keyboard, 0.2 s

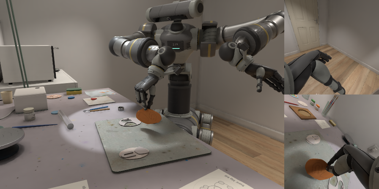R 14 224 722, 0 100 0, -83 0 -55, 0, tips 12 30 104, 14 43 105, 5 37 56, -8 35 50, -18 34 45. L 430 150 674, 6 72 -69, -100 1 -8, 81, tips 13 10 103, 18 -89 104, 3 -90 105, -11 -90 102, -24 -88 86. Camera 325, 0 24 97, 100 0 0

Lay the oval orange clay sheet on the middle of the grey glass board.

R> d15 f3 w2
